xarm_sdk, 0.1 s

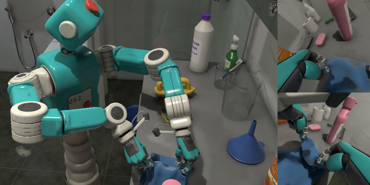R 439 8 74, 28 48 -83, 86 -51 0, 0, tips 12 26 81, 11 35 81, 4 30 41, -6 28 37, -14 28 34. L 503 55 76, -6 -24 -97, -100 3 5, 0, tips 8 -27 80, 12 -37 81, 4 -29 42, -6 -28 37, -14 -28 34. Camera 789 -336 654, -62 53 -58, 65 76 1
right.set_servo_cartesian([438.7, 7.9, 74.3, 180.0, -34.2, 59.6])
right.set_gripper_position(0)
right.move_thumb(11.7, 26.3, 80.5)
right.move_index(11.0, 35.5, 81.0)
right.move_middle(4.3, 29.9, 41.1)
right.move_ring(-6.3, 28.2, 36.7)
right.move_little(-14.4, 27.9, 33.8)
left.set_servo_cartesian([502.7, 54.7, 76.0, 177.0, -13.9, -91.2])
left.set_gripper_position(0)
left.move_thumb(8.4, -26.6, 80.0)
left.move_index(11.9, -36.8, 80.8)
left.move_middle(4.1, -29.5, 41.8)
left.move_ring(-6.2, -28.0, 37.0)
left.move_little(-14.1, -27.8, 33.9)

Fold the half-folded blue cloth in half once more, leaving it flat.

right.set_servo_cartesian([428.6, 31.7, 66.0, 179.9, -34.1, 59.4])
right.move_thumb(11.4, 35.6, 76.6)
right.move_index(12.3, 26.4, 77.0)
right.move_middle(4.2, 29.9, 41.1)
right.move_ring(-6.3, 28.3, 36.5)
right.move_little(-14.2, 28.0, 33.9)
left.set_servo_cartesian([491.0, 79.2, 65.6, 177.0, -14.0, -91.2])
left.move_thumb(10.8, -33.6, 77.3)
left.move_index(12.7, -28.9, 77.3)
left.move_middle(4.1, -29.6, 41.8)
left.move_ring(-6.3, -27.6, 37.3)
left.move_little(-13.9, -27.8, 34.0)
